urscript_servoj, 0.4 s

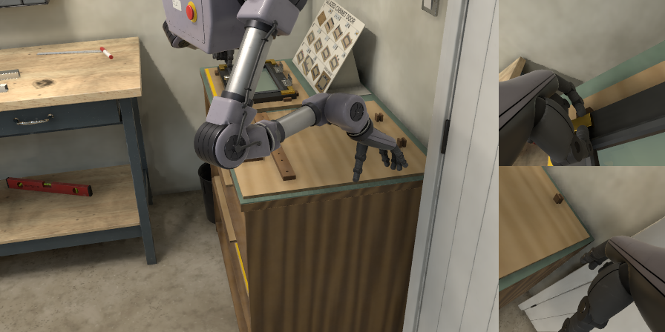R joints -42 14 136 0 -58 8, 257 -317 92, -1 -10 -100, 100 5 -2, 96, tips 15 -12 123, 26 105 124, 5 106 125, -16 106 122, -40 102 103. L joints 3 41 64 5 -63 80, 379 705 37, 0 0 -100, -13 -99 0, 6, tips 15 -31 108, 22 -59 110, 5 -45 65, -12 -42 57, -28 -40 52. Torso joints 598. Base. Camera -613 -1240 843, 42 76 -51, 86 -50 -4
servoj([-0.7330, 0.2454, 2.3719, 0.0014, -1.0098, 0.1431]) # right
rq_move(0) # right
set_thumb([0.015, -0.012, 0.123]) # right
set_index([0.026, 0.105, 0.124]) # right
set_middle([0.005, 0.106, 0.125]) # right
set_ring([-0.016, 0.106, 0.122]) # right
set_little([-0.040, 0.102, 0.103]) # right
servoj([0.0524, 0.7129, 1.1244, 0.0831, -1.0936, 1.4017]) # left
rq_move(240) # left
set_thumb([0.015, -0.031, 0.108]) # left
set_index([0.022, -0.059, 0.110]) # left
set_middle([0.005, -0.045, 0.065]) # left
set_ring([-0.012, -0.042, 0.057]) # left
set_little([-0.028, -0.040, 0.052]) # left
set_torso([0.598])
set_base([0.000, 0.000, 0.0000])

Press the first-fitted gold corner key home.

servoj([-0.7340, 0.2471, 2.3721, 0.0015, -1.0091, 0.1447]) # right
servoj([0.0444, 0.7192, 1.1402, 0.0893, -1.1030, 1.4048]) # left
rq_move(255) # left
set_thumb([0.016, -0.035, 0.107]) # left
set_index([0.022, -0.053, 0.107]) # left
set_middle([0.005, -0.045, 0.063]) # left
set_ring([-0.012, -0.043, 0.057]) # left
set_little([-0.028, -0.040, 0.051]) # left
set_base([0.000, 0.000, -0.0002])
